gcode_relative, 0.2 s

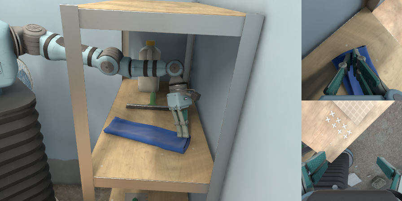R 553 -212 245, 0 0 -100, 0 -100 0, 120. L 548 511 202, 42 -14 -90, 0 -99 16, 5. Camera 944 -50 647, -65 63 -43, 68 73 4

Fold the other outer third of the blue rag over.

T2 G91 G1 X-0.3 Y-0.3 Z0.0 A0.0 B0.0 C0.0 S6.7
